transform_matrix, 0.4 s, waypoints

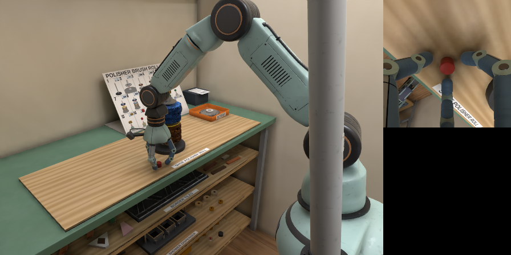R 480 109 28, 0 0 -100, 43 -90 0, 44, tips 0 -30 146, 26 15 146, -26 15 147. Base. Camera -182 671 535, 61 -68 -40, -75 -67 0
matrix: 0.904 0.428 -0.002 0.480 0.428 -0.904 -0.004 0.109 -0.004 0.003 -1.000 0.028; gripper: 0.044; thumb: 0.000 -0.030 0.146; index: 0.026 0.015 0.146; middle: -0.026 0.015 0.147
base: 0.000 0.000 0.000

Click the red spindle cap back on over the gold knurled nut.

matrix: 0.904 0.428 0.000 0.480 0.428 -0.904 -0.003 0.109 -0.001 0.003 -1.000 0.027; gripper: 0.035; thumb: 0.000 -0.026 0.146; index: 0.022 0.013 0.146; middle: -0.022 0.012 0.147
